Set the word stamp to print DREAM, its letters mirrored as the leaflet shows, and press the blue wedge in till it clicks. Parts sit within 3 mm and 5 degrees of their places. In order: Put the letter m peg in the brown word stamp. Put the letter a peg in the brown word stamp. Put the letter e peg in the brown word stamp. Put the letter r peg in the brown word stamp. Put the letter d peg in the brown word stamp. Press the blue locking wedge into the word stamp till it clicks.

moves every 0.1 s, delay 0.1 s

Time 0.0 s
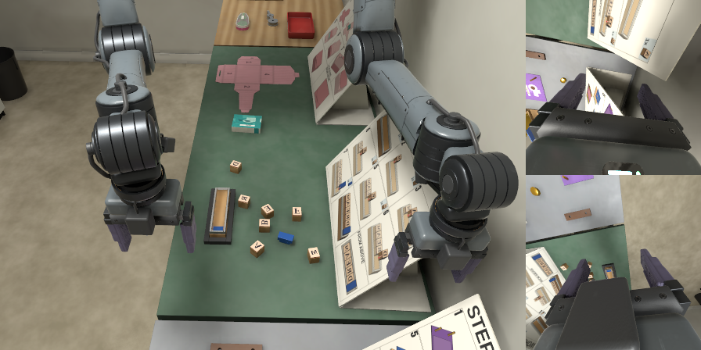C545 R460636344500600500400500501094e435597429 L567643336500600500600500499094e553596425

hold
B498497496
B491490486
B482481473
B473473460
B465466450
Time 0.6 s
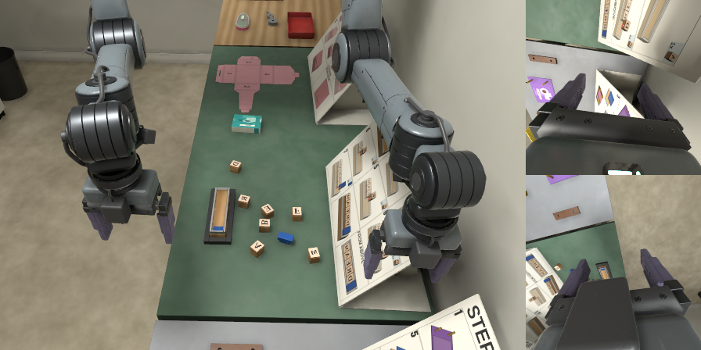C545 R447636351500600500400500507094e429597435 L553643337500600500600500493094e547596426

B460460442
B457457437
B456457436
B457458438
B460461442
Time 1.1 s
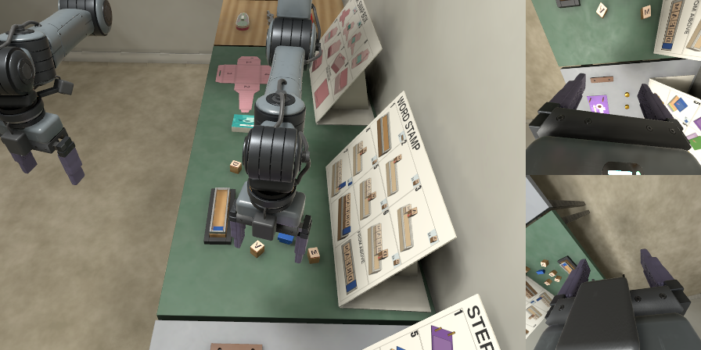C545 R399636387500600500404500529094e402597472 L499643350500600500596500470094e515596437

B466466449
B473473460
B481481472
B490489485
hold
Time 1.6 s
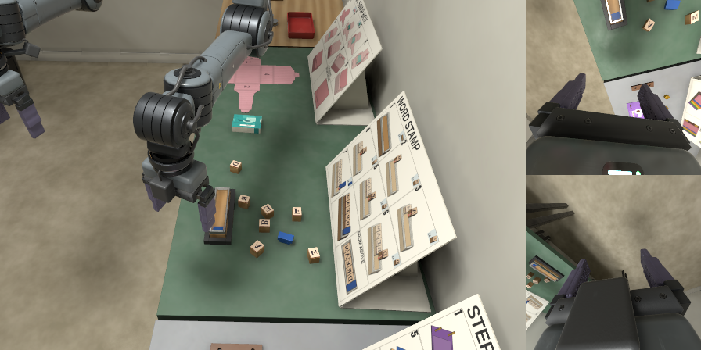C545 R372636419500600500410500544094e387597505 L465644366500600500590500456094e492596451

hold
hold
hold
hold
hold
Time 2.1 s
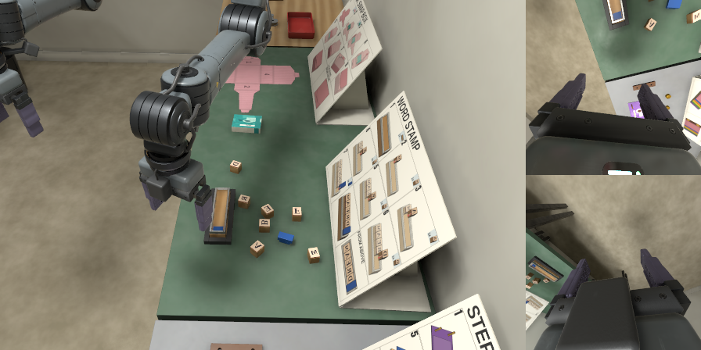C545 R371636419500600500410500544094e386597507 L464643366500600500590500456094e491596452

L503502501500501500460
L508504502500503500460
L521511503500508500460
L534517505500514500500
L546525509500519500500
L553530510500522500460
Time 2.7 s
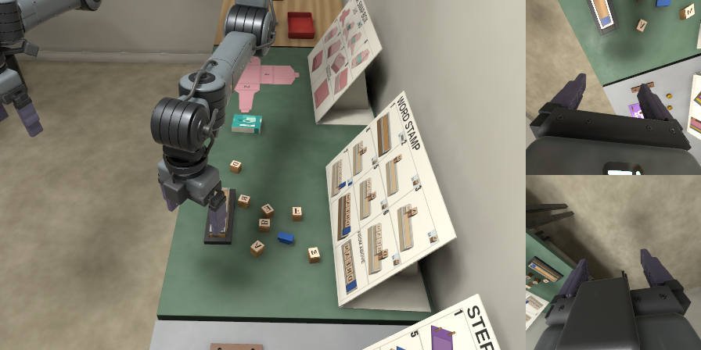C545 R371636419500600500410500544094e386597507 L473648367500600500583500445086e494598455

L557532511500524500471
L557531510499524500500
L558531510499524500500
L557531511500524499500
L554531510500522499500
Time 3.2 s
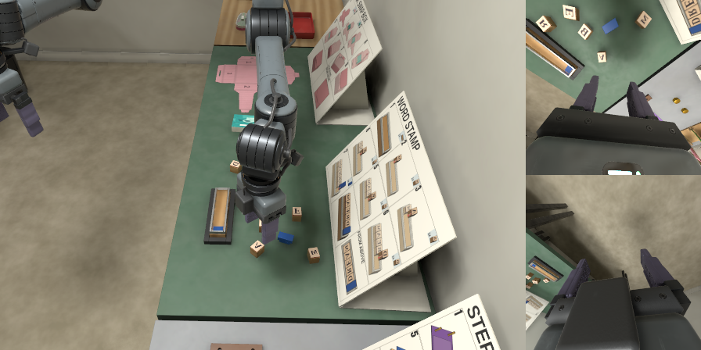C545 R371636419500600500410500544094e386597507 L504665373499600500551500414044e504602462

L548531509500520500500
L537530507500515500500
L525527504500510500500
L513522502500506500500
L506517501
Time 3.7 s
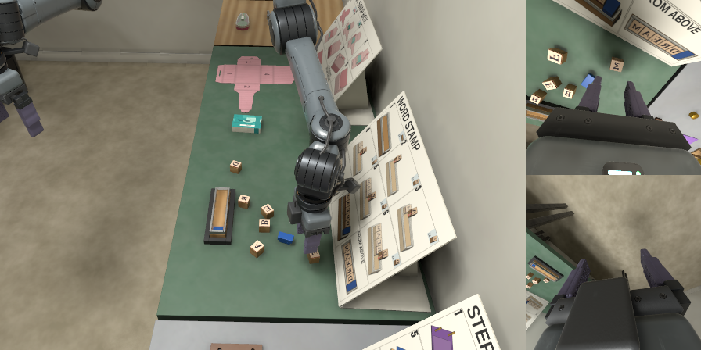C545 R371636419500600500410500544094e386597507 L527682378500600500520500402042e518600461

L501510500
L500504500
L500501499
hold
hold
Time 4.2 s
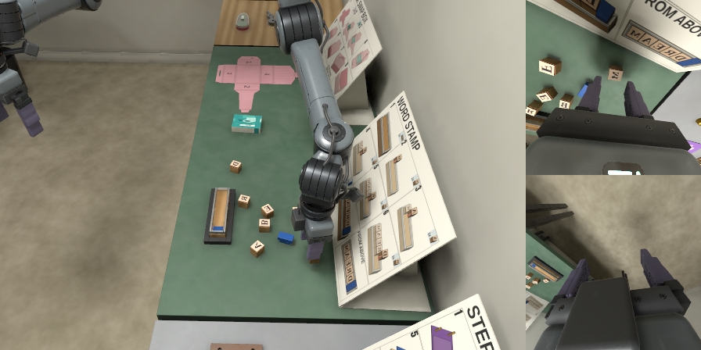C545 R371636419500600500410500544094e386597507 L528687378500600500518500402042e520599460

hold
L502501501
L504503501
L506508500
L506513499
L505515500
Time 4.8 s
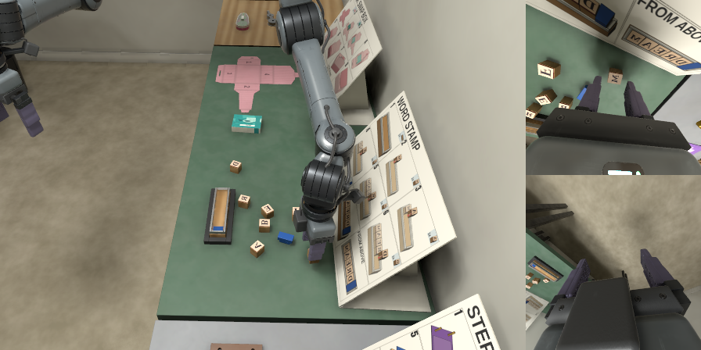C545 R371636419500600500410500544094e386597507 L530689378500600500518500402042e521598459

L503514501499501500460
L501509500499501500460
L500504500500500500460
hold
L500501500
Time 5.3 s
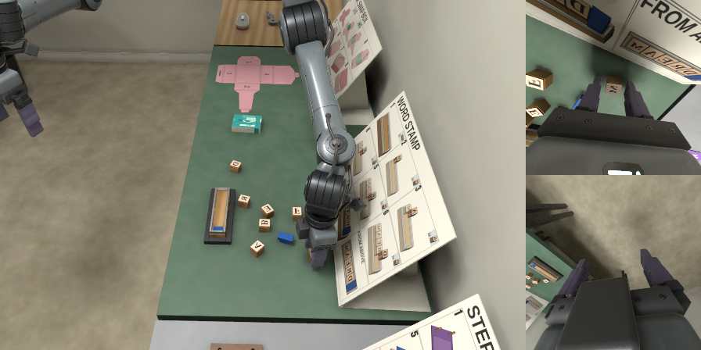C545 R371636419500600500410500544094e386597507 L531695378500600500517500402042e522597456

L500501500500500500473
hold
hold
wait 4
L499495500
L499489501
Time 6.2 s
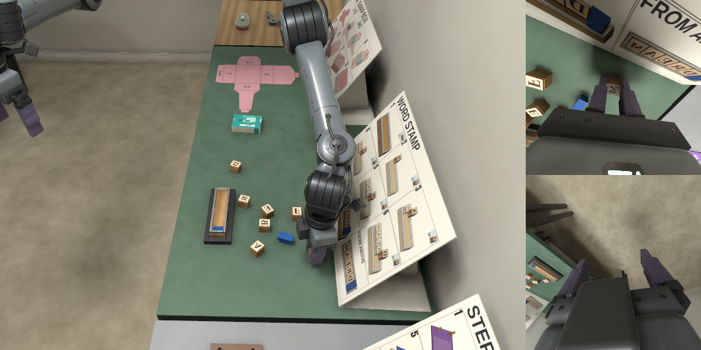C545 R371636419500600500410500544094e386597507 L531694378500600500517500402025e522597456

L497480502500502500500
L494473505500506500500
L484473511500516500500
L472477519501526500500
L460485526501535500500
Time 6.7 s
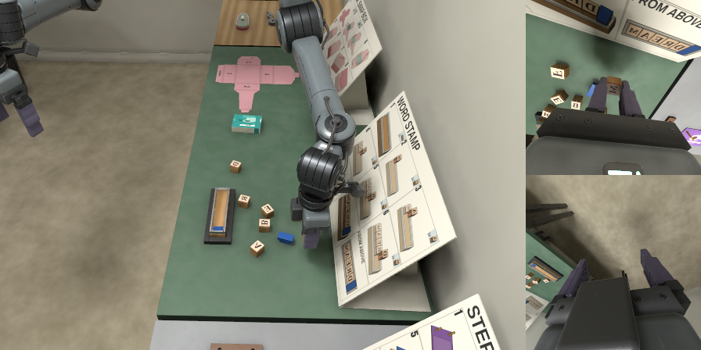C545 R371636419500600500410500544094e386597507 L526682381500600499500499400025e521600464

L453492531501542500500e489508526
L450497534501546500500
L449500534501547501500
L450501534501546501500
L450501533500545500500
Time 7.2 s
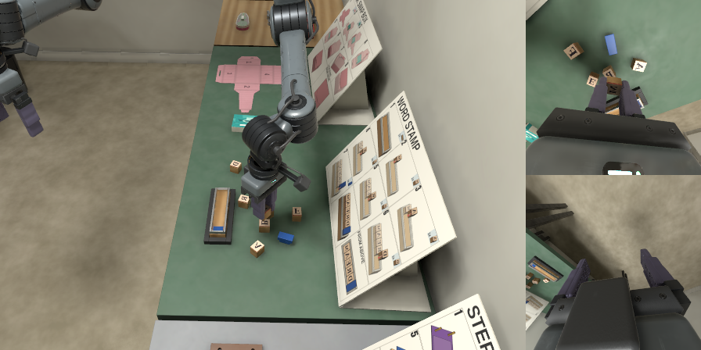C545 R371636419500600500410500544094e386597507 L500678398501600500427500431025e517604477

L452502531500543500500
L458503529501539501500e504500501
L468504522501530501500e502500499
L478505516501521500500
L488504508500512500500
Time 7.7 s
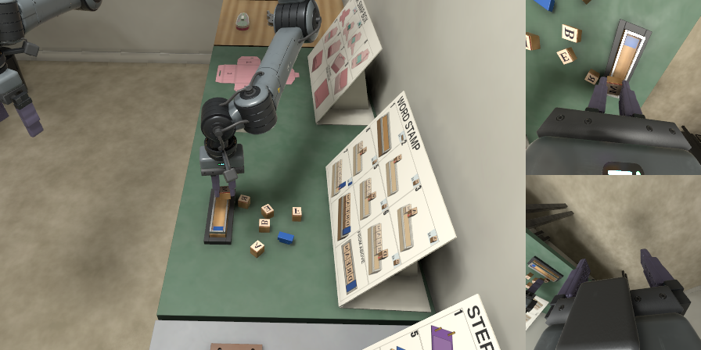C545 R371636419500600500410500544094e386597507 L478680412500600500400500493025e521604479

L495503503500505501500
hold
hold
hold
hold
L500501505
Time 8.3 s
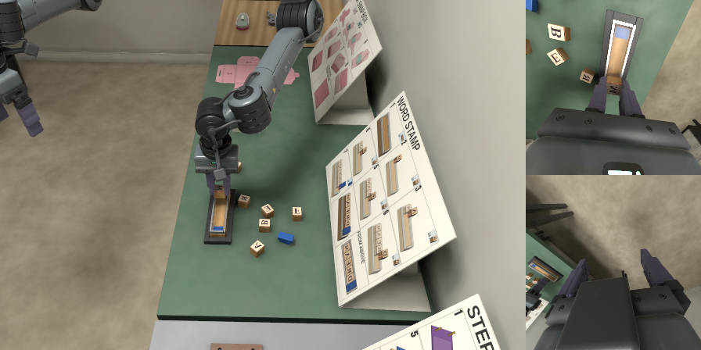C545 R371636419500600500410500544094e386597507 L476681414500600500400500501025e522603478

L501502510
L501504513
L500505512500501500500
L499508509
L500511506
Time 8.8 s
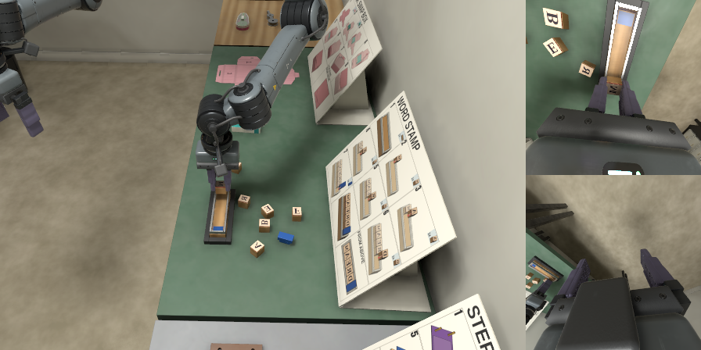C545 R371636419500600500410500544094e386597507 L476683419500600500400500501025e525603481

L500511503
L500509501
L500507501
L501505502
L501504502
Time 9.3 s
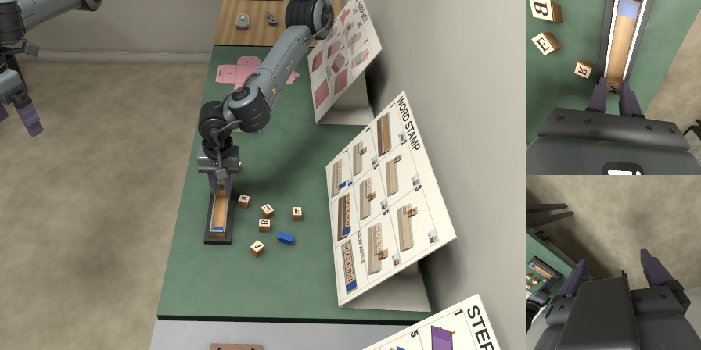C545 R371636419500600500410500544094e386597507 L476688421500600500400500501025e528602480

L500503502
hold
hold
L500501501500500500517
hold
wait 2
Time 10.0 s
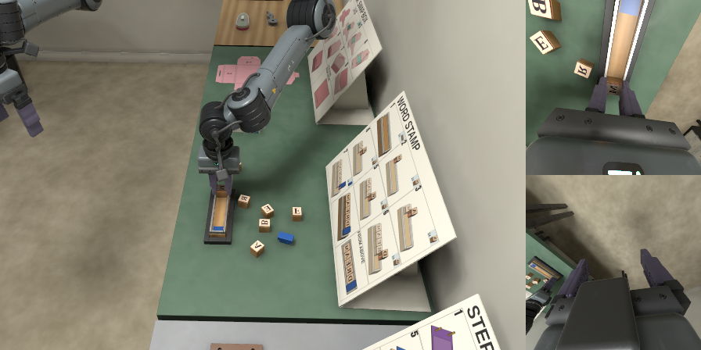C545 R371636419500600500410500544094e386597507 L476689421500600499400500501025e529601480

hold
hold
hold
hold
L499495500
L499490500
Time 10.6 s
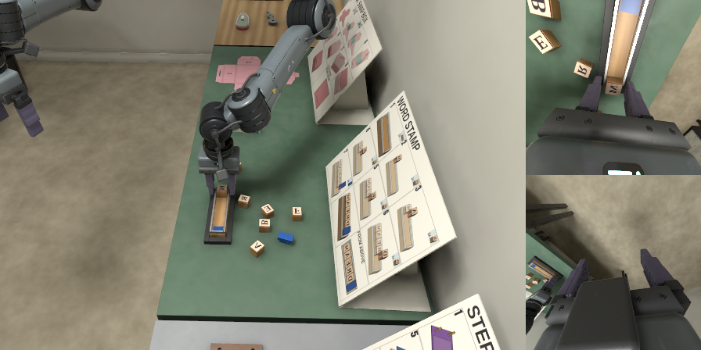C545 R371636419500600500410500544094e386597507 L476689421500600500400500501042e529601480

L500485499500499500500
L503483497501498500500
L507487488500493500500e485504506
L512492478500487499500e485504500
L518497468500480499500
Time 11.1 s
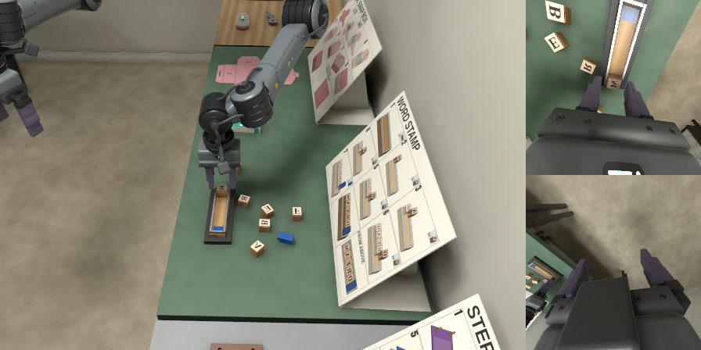C545 R371636419500600500410500544094e386597507 L477682419500600500400500496042e525603483

L523499459500474500500
L526501455500471500500
L526502454500471500500
L525504456500473500500
L523507460500475500500
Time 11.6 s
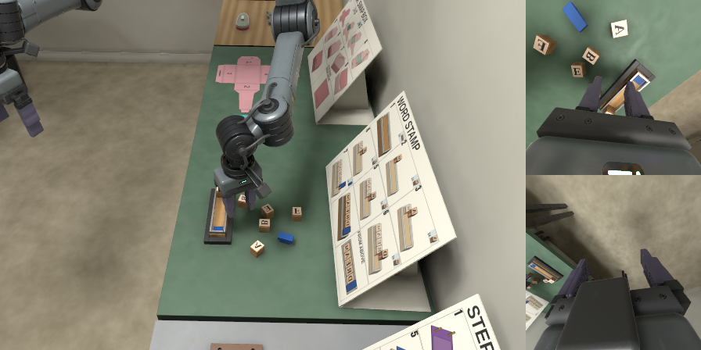C545 R371636419500600500410500544094e386597507 L490681398500600500413500451042e518603472

L517509470499481499500
L512509480499487499500
L507508490499493500500
L502505495
L500503499
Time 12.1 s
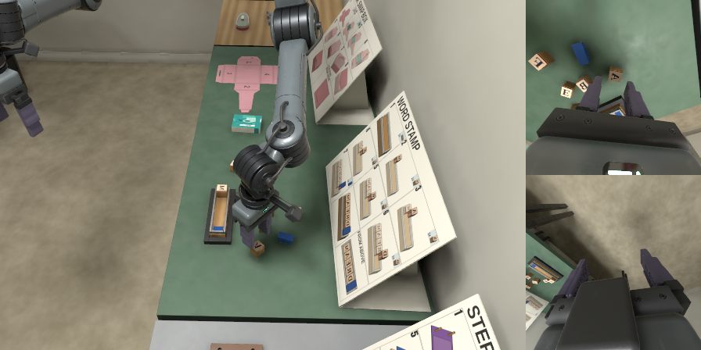C545 R371636419500600500410500544094e386597507 L498686383500600500433500426042e518600461

L500502500500500499500
hold
L500500500500500500500
hold
hold
L499505500
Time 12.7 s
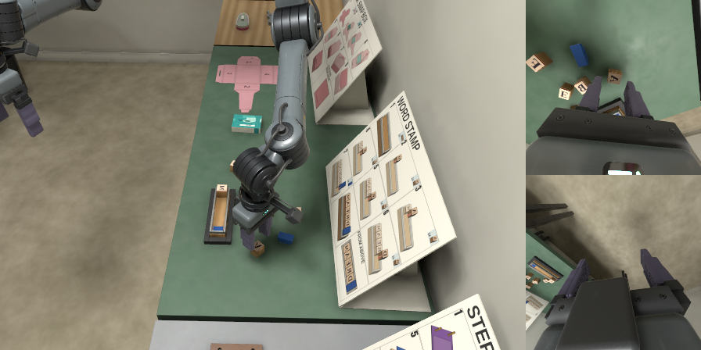C545 R371636419500600500410500544094e386597507 L498687383500600500433500425042e518599460

L499511500
L498516500500501500500
L498517500500501500460
L499513500500500500460
L500507500500500500460
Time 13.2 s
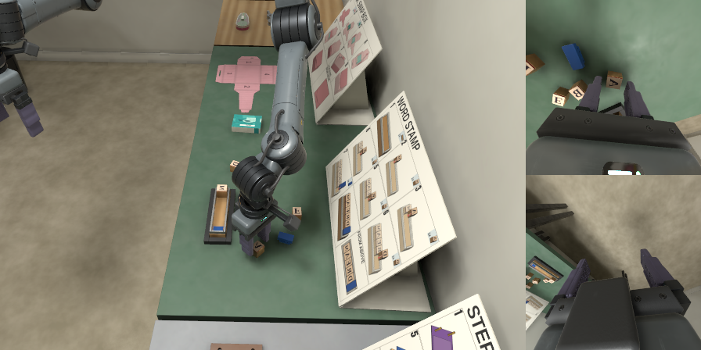C545 R371636419500600500410500544094e386597507 L498693383500600500433500426042e518598458

L500502500499500500465
L500500500
hold
hold
hold
hold
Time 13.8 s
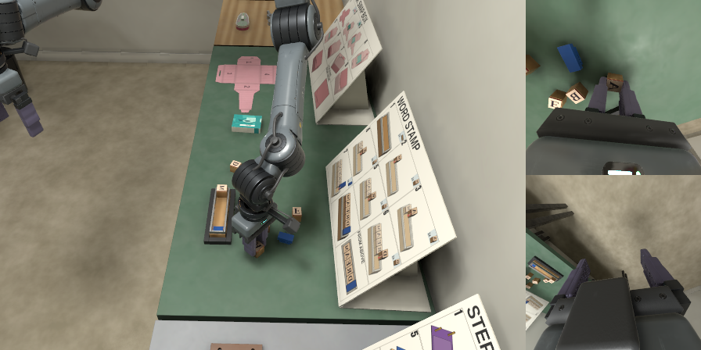C545 R371636419500600500410500544094e386597507 L498695383500600499433500426025e518598457

L500495500
L500489500e498503506
L499479501501498500500
L498472504501494500500
L496472506500485500500
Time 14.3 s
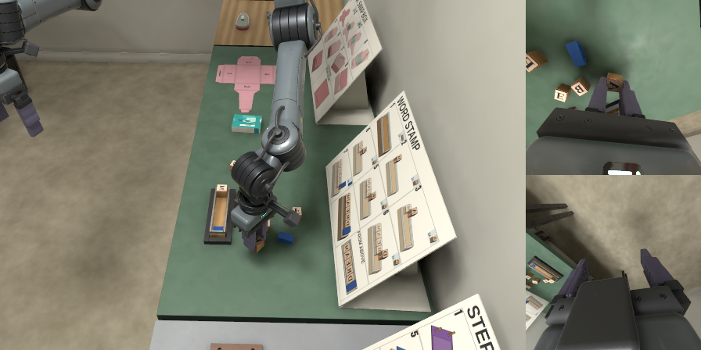C545 R371636419500600500410500544094e386597507 L497688383500600500435500424025e518599460

L493478511500476500500
L488486516500467500500
L487492518500460500500
L486497519501458500500
L486499519500457500500
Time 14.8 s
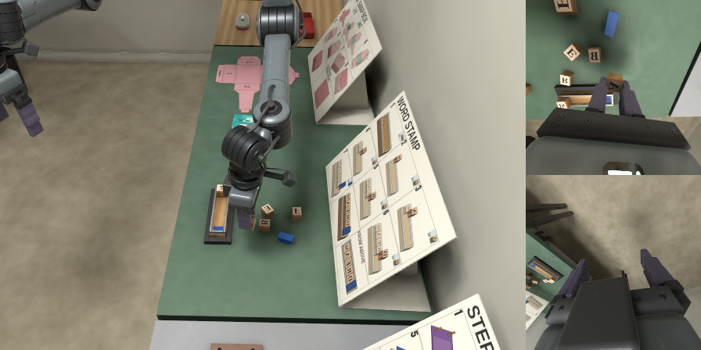C545 R371636419500600500410500544094e386597507 L492679391500600500486500401025e510604473

L486500519500457500500
L486501520500458500500
L485500519500458500500
L485500519500457500500
L486500519500457500500
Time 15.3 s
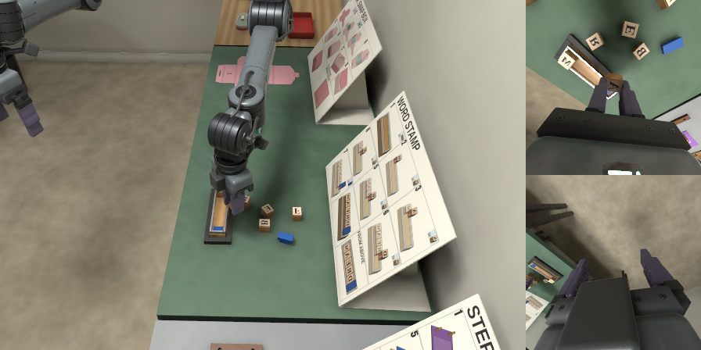C545 R371636419500600500410500544094e386597507 L484679401500600500563500423025e504606487

L486501519500458500500
L487501518500461500500
L488502516500465500500
L491503512500473500500
L495503508500481500500
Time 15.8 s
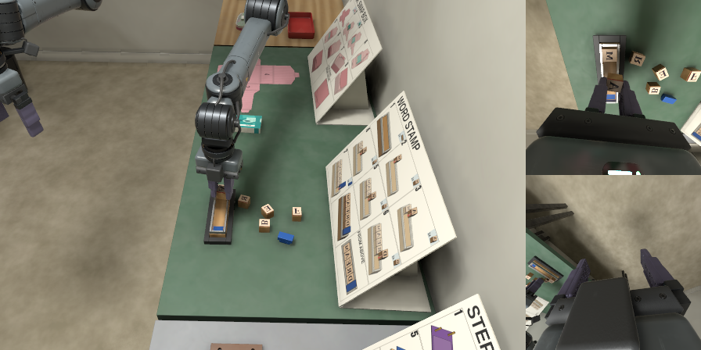C545 R371636419500600500410500544094e386597507 L477679411500600500599500485025e503606495

L497503504500490500500
L499503502501496500500
hold
hold
L499500500
hold
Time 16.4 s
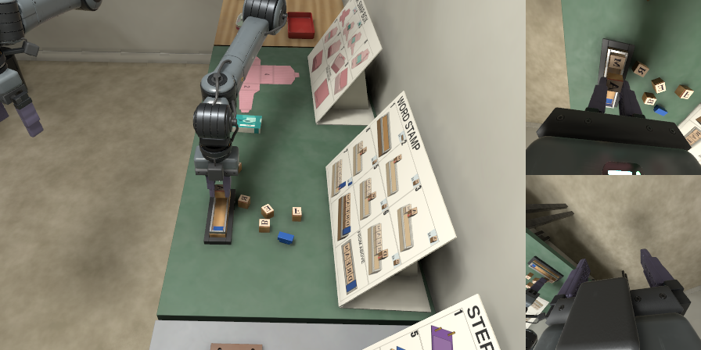C545 R371636419500600500410500544094e386597507 L476681413500600500600500499025e502606496

hold
hold
L500504501
L500507502
L500510502499501500500
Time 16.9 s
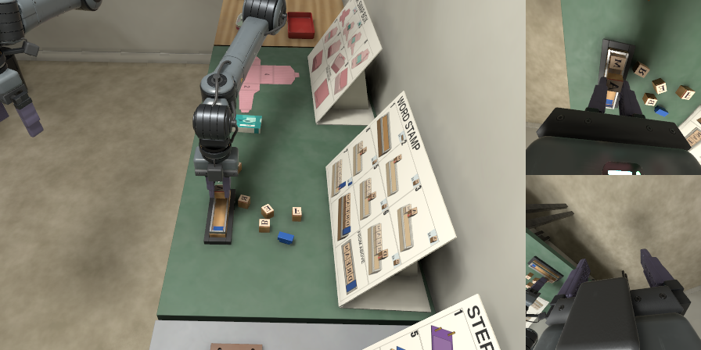C545 R371636419500600500410500544094e386597507 L476682413500600500600500499025e501606496

L500511502
L500511502
L500509501
L500506501
L500505502
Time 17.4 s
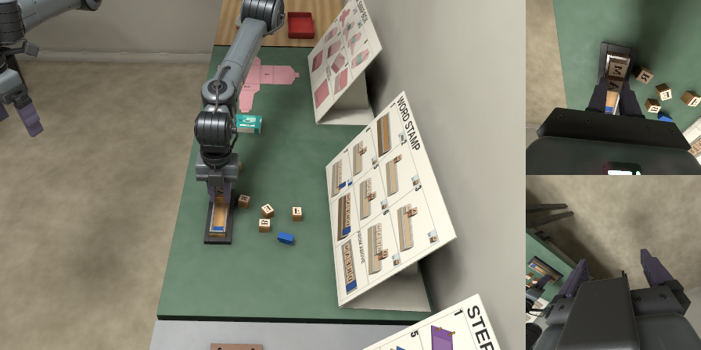C545 R371636419500600500410500544094e386597507 L476687414500600500600500498025e500606497

L500505502
L500503502
L500501501
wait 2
L500501500500500500517
hold
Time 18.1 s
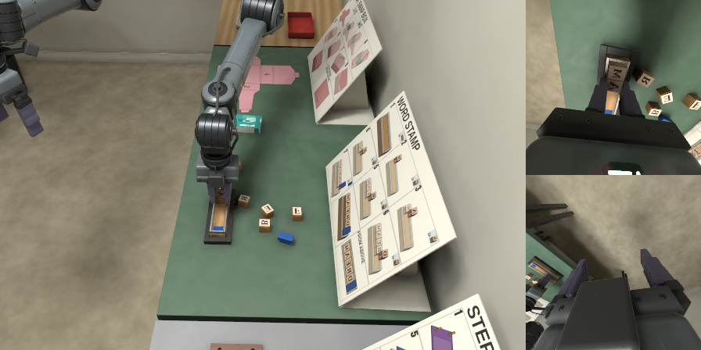C545 R371636419500600500410500544094e386597507 L476689415500600499600500498025e500606497

hold
hold
hold
hold
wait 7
Le508500498
